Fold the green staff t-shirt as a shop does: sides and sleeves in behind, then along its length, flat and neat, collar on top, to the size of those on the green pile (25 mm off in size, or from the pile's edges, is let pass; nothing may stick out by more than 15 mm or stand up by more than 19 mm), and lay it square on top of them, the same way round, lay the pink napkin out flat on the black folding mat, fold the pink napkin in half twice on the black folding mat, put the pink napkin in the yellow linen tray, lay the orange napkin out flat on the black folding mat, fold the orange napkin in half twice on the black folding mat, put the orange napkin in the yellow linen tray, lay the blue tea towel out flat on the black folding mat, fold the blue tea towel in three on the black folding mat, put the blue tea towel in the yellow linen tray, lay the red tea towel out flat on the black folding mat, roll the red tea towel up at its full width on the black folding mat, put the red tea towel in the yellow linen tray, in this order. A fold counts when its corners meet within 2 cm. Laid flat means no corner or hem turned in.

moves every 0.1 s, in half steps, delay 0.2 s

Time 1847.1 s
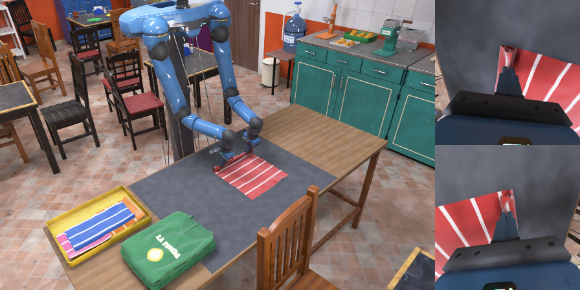C534 R497782622482596521437472572002e443716658 L535783654482596521563528428002e514714714

R514508484502500502500 L512508486502500502500
R512508486 L512508486
R512508488502500500500 L512508486
R510508488 L510510488502500500500
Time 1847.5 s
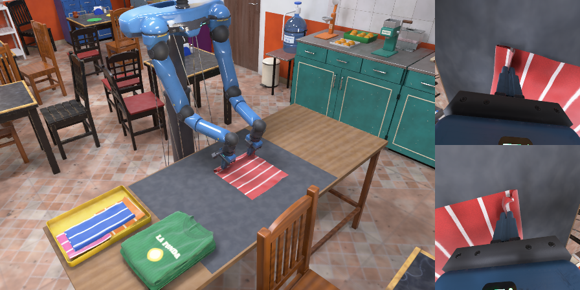C534 R499784619480595522437470572002e449713653 L538784651480595523563530428002e517711708

R508510490 L508508490
R508508492 L506506492
R506506494 L504506494
hold
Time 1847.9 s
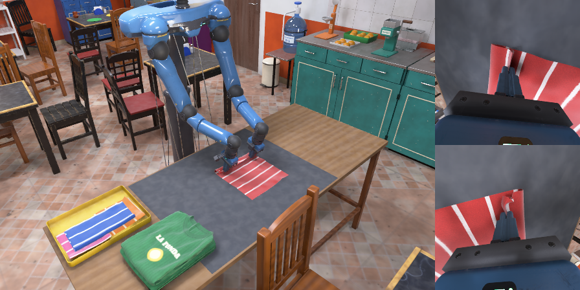C534 R502787616480595523437469572002e452711650 L541787648480595524562531428002e520708703

hold
hold
hold
L500500500
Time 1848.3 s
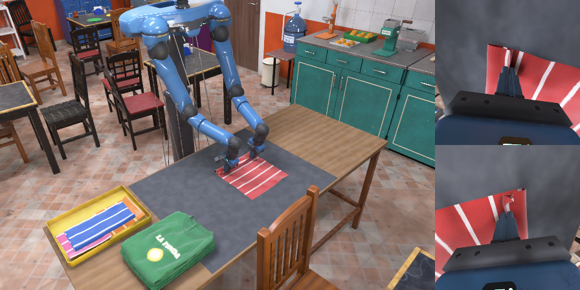C534 R503788615480595523437469572002e453710649 L541787647480595524563531428002e520707702

R500500500498500500514 L500500500498500500515
R500500500496500496507 L500500500494500496507
R502500496492500494516 L502502498492500492516
R506502492488500490500 L506502494490500490500
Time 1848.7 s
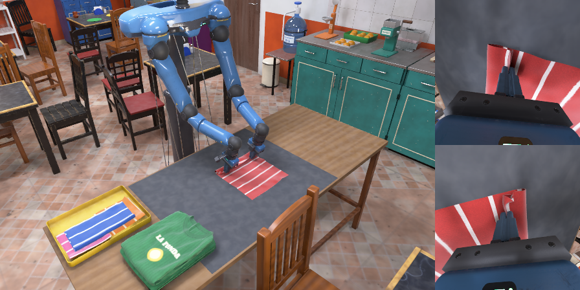C534 R503788615481596522437470572002e453710649 L541787647480595523563530428002e520707702

R508504490486500488522 L510502488486500490522
R508502490486500488500 L510502490486500488500
R508500490488500490508 L508500492486500488508
R506498492488500490500 L506498494488500490500
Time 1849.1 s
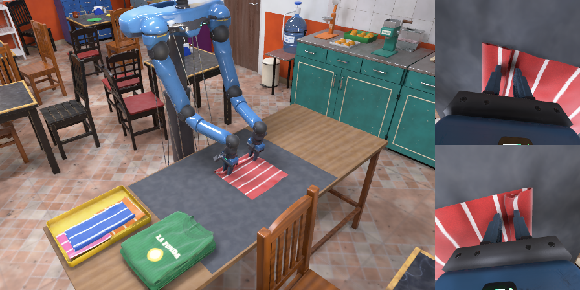C534 R504788614488598514435482574028e449713652 L543788646488598514564519426028e518710707

R504496496490500492500 L506496494490500492500
R502496498492500492500 L502496498492500494500
R500494500494500494500 L500494500494500494500
R500490500496500496500 L498490500496500496500
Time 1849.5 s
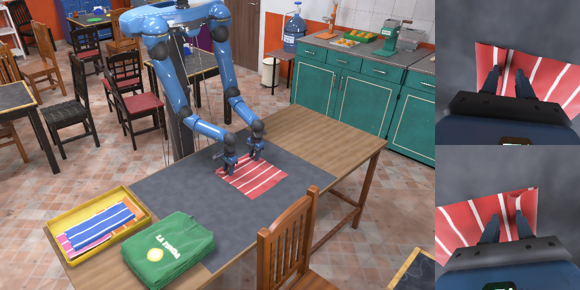C534 R505788612495600506434493575036e446715656 L544787644495600506565508425036e515713712

R500486500496500498500 L498484500496500496500
R500480500496500498500 L500480502
R500478502496500496500 L500478502496500498500
R498478504 L498478502496500498500
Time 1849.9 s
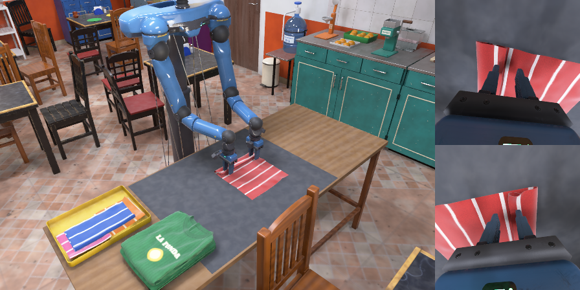C534 R505785612498600502434497575036e443716658 L544785644498600503566503425036e513715715

R492478512496500496500 L492478510496500496500
R482478522494500494500 L480478522494500494500
R474482530494500494500 L471480532494500494500
R474482530494500494500 L471484532494500494500
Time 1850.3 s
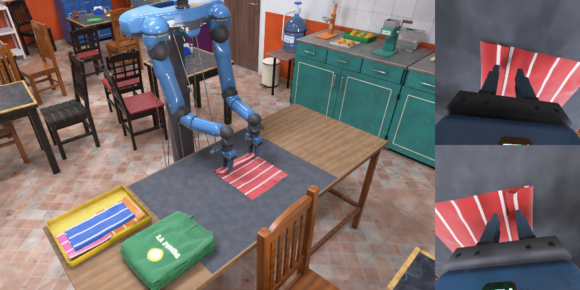C534 R504780614501600499434502575036e440718661 L543780646501600499566499425036e511716719

R480488524494500496500 L480490524494500496500
hold
hold
hold
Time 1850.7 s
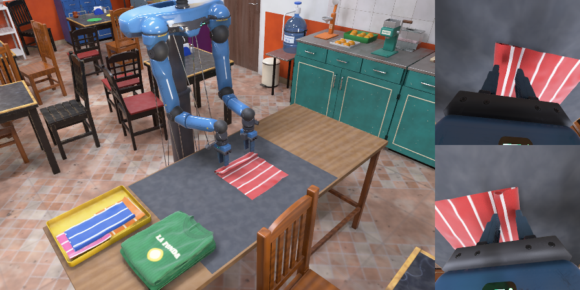C534 R499777620505600494434508575036e431721668 L538777652505600494566493425036e506720729

hold
R496500504498500498500 L496502504498500498500
R490502510496500496500 L492504508496500496500
R486508514494500494500 L488508512494500494500
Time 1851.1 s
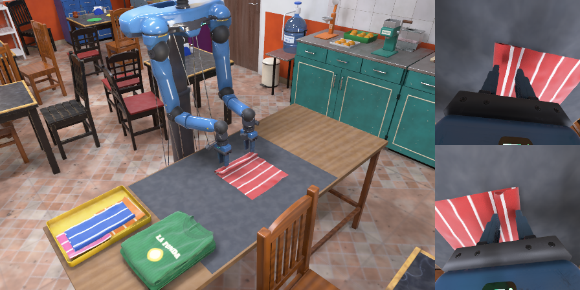C534 R500777619505600494434508575036e431721668 L538777651505600494566493425036e506720729

R484514516494500494503 L486512516494500494503
R488518512494500494500 L488518514494500494500
R492520508494500496500 L492520508494500496500
R496522504496500498500 L496522504496500498496
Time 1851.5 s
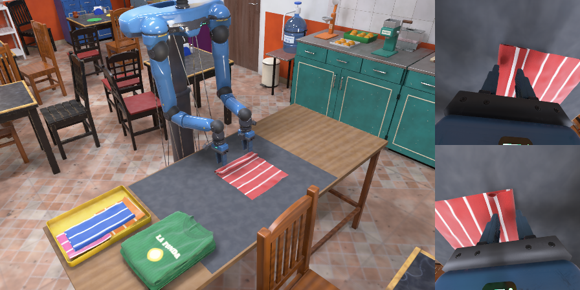C534 R497780622509599490435514575036e425722672 L535779654509599490565487425036e503721734

R498526502498500500503 L500526502
R498528500500500500495 L500528500
R498524500 L500524500
R498520500 L500520500500500500505
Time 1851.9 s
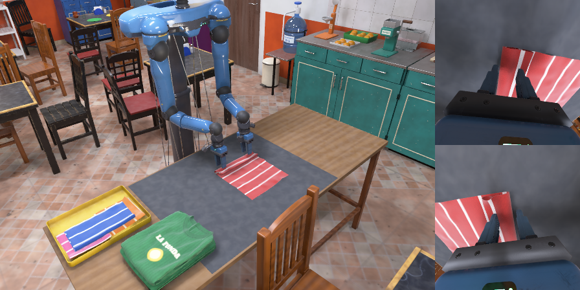C534 R496785623510599487435516574038e423722674 L535785655510599488565484426039e502722737

R500514500 L500514500
R500510500 L500510500
R500506500500500500493 L500506500500500500493
hold
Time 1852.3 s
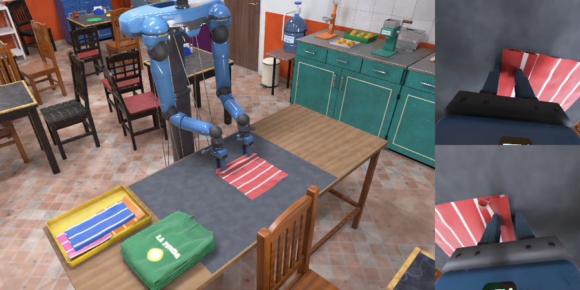C534 R496789623511599488435516574034e423722673 L535789655510599488565484426034e502722737

R500502502500500500494 L498500502500500500486
R498500502502500502500 L498500504502500502500
R496500502504500504493 L498500504504500502479
R498500502504500504500 L498498504504500502500
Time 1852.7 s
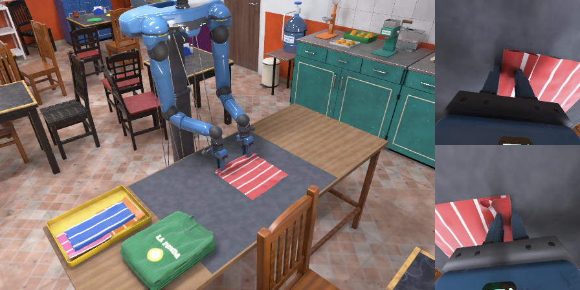C534 R496790623510599488435516574021e423722673 L535790655510599488565485426029e502722737

R498500504504500502493 L496498504504500504493
R498498504504500502500 L496500502504500504493
R496498504504500504495 L496500504504500504495
R496498504504500504500
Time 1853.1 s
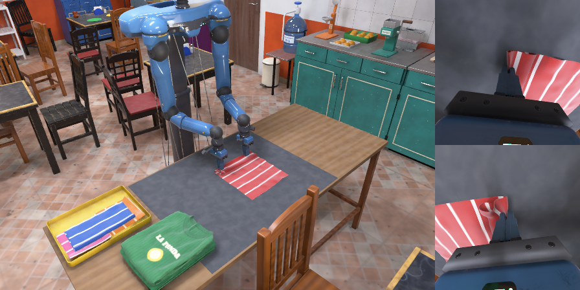C534 R495790624508599491435512575004e424722673 L534790656508599491565489425003e503721736

R498500504504500502500 L498498502502500502500
R498500502502500502500 L498498502504500502500
R498498502502500502500 L498498502504500502500
R498498502502500502500 L498500502502500502500
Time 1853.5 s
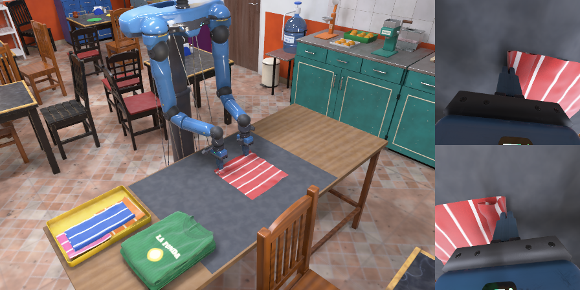C534 R494790624506600494434509575002e425722672 L533790657506600494566492425002e503721735

hold
hold
R500500500
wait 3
R502496500502500502500 L500494500502500502500
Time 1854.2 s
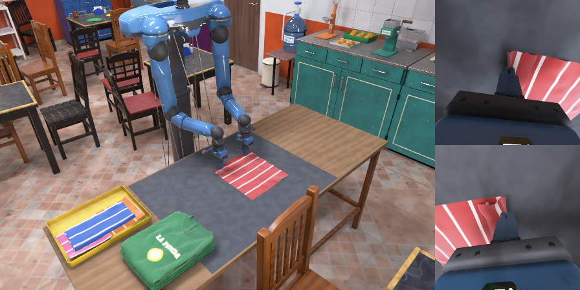C534 R494789625505600494434507575002e425722672 L533790657505600495566493425002e503721734

R502490500504500504500 L500488498504500504500
R502484496504500504500 L502484494504500504500
R504480494506500504500 L504480494504500504500
R504478492506500504500 L506478492506500504500
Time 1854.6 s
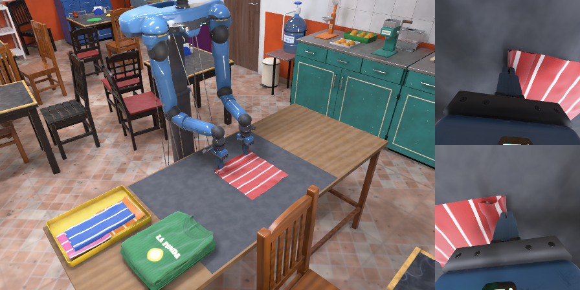C534 R494788624503600496434505575002e426722671 L533788657503600497566496425002e504721734

R506480492504500504500 L508480492506500504500
R508482492506500506500 L508484492508500506500
R510484492510500508500 L510484490508500508500
R512484490510500508500 L512486488508500508500
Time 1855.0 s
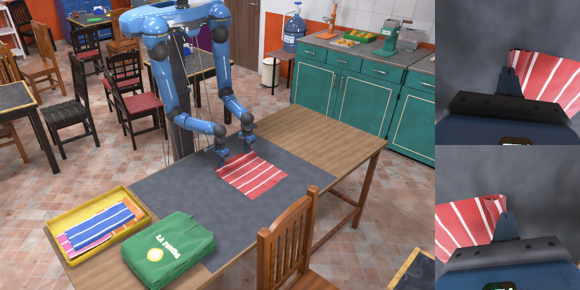C534 R496784623500600500434500575002e429721669 L535784655500600501566501425002e505720730

R512486486510500508500 L512486486510500508500
R512490484510500508500 L512488486510500508500
R514492484508500508500 L514490484510500508500
R516494482508500508500 L516492482508500508500
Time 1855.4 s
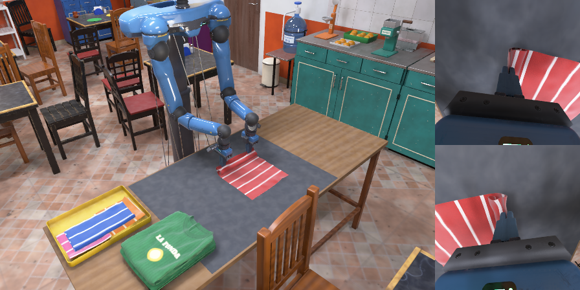C534 R498781620494600508434490575002e436719663 L537781652494600508565510425002e509718722

R518496478506500506500 L516494480506500506500
R518496480506500506500 L516498482506500504500
R514496484506500506500 L514498484506500504500
L510498490504500504500
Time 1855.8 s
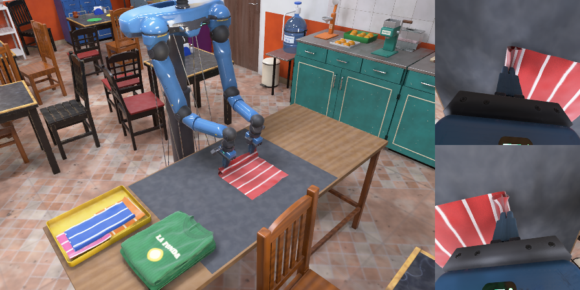C534 R502780616488598513435483574002e444716657 L541779648488598513565518426002e514714714

R502498498
hold
L498498502
hold
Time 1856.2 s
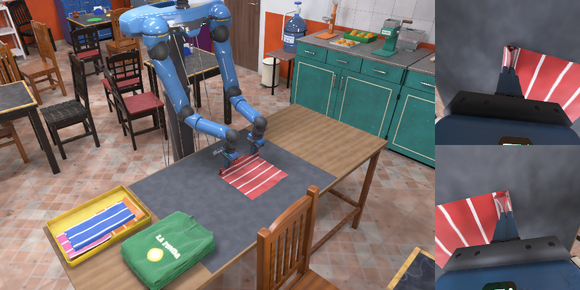C534 R503779614486598515435480574002e448714654 L542779646486598516564521426002e517711709

hold
hold
R504502494 L504502494
R510504486 L510504488
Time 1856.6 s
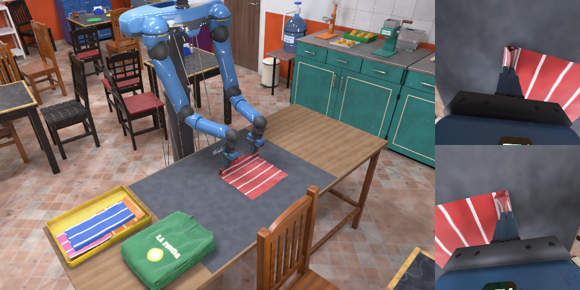C534 R503779614486598515435480574002e448714654 L542779646486598516564521426002e517711709

R516506482 L516504482
R518508478 L518508480
R518510480 L518510480
R516512482 L516512482
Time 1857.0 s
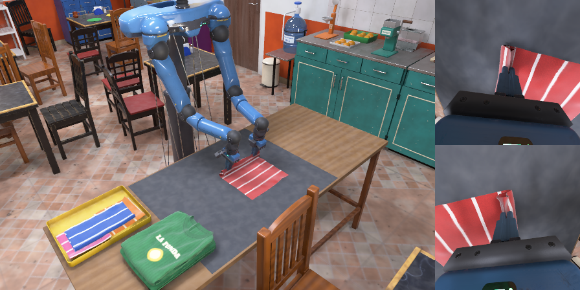C534 R506780611486598515436479574002e451712651 L545780643486598516564521426002e518709706

R514514486 L512512484
R512514488 L512512486
R510512490 L510512488
R506512492 L508512492
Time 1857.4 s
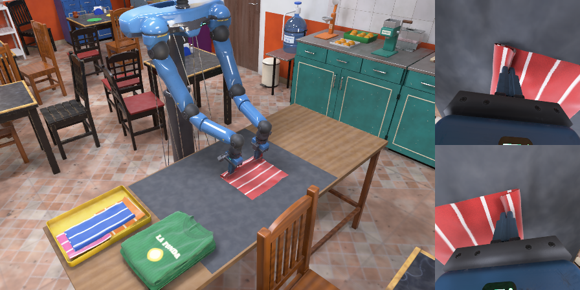C534 R509784607486598515436479574002e456708647 L548783639486598516564521426002e522705700

R506510492 L506512494
R504510494 L506510494
R504508496 L504508494
R502506498500500500515 L502506498500500500514
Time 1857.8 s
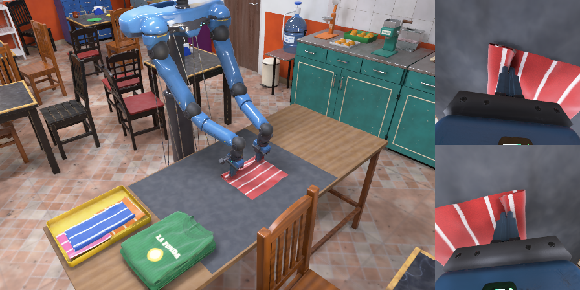C534 R511786605486598515435480574002e459705644 L550786638486598516564521426002e524701696

R502502500500500500507 L502502500500500500507
R500502500
L500502500
L500500500500500500497
